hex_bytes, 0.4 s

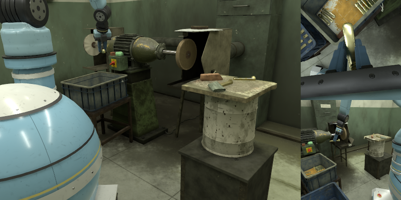R -297 186 1526, -16 91 39, 92 0 38, 21. Camera 964, -1 32 95, 100 2 0

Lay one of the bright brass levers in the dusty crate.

B6F59A9ED8517F8740FFB
